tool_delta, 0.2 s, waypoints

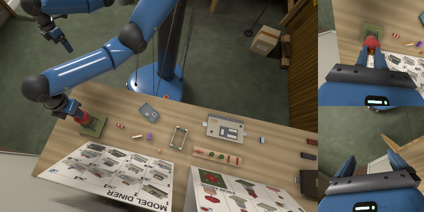R -499 686 600, 0 100 0, 81 0 -58, 94. L -329 625 203, 0 100 0, 98 0 -22, 23. Base. Camera 808, 0 93 35, 100 0 0

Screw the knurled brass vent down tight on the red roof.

R500500500 L500500500500500446501 B500500500
